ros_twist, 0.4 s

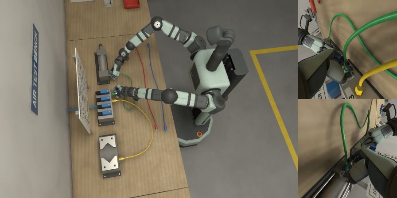R 665 -196 37, 68 -13 -72, 0 98 -17, 5, tips 14 27 90, 15 50 92, 5 38 53, -8 37 47. L 648 -43 31, 68 13 -72, 0 98 17, 0, tips 16 -29 91, 16 -47 92, 6 -36 62, -8 -34 55. Base. Camera 620 645 1522, -12 -38 -92, -98 17 6

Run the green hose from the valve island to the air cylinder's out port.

right_twist: {linear: {x: -0.002, y: 0.001, z: 0.000}, angular: {x: 0.00, y: 0.00, z: 0.00}}
right_gripper: {position: 0.000}
right_thumb: {thumb_x: 0.000, thumb_y: 0.000, thumb_z: 0.000}
right_index: {index_x: 0.000, index_y: 0.000, index_z: 0.000}
right_middle: {middle_x: 0.000, middle_y: 0.000, middle_z: 0.000}
right_ring: {ring_x: 0.000, ring_y: 0.000, ring_z: 0.000}
left_twist: {linear: {x: -0.005, y: -0.003, z: 0.005}, angular: {x: 0.00, y: 0.00, z: 0.00}}
left_gripper: {position: 0.014}
left_thumb: {thumb_x: -0.002, thumb_y: 0.011, thumb_z: 0.000}
left_index: {index_x: -0.002, index_y: -0.007, index_z: -0.001}
left_middle: {middle_x: 0.000, middle_y: 0.000, middle_z: 0.000}
left_ring: {ring_x: 0.000, ring_y: 0.000, ring_z: 0.000}
cmd_vel: {linear: {x: 0.000, y: 0.000}, angular: {z: 0.000}}
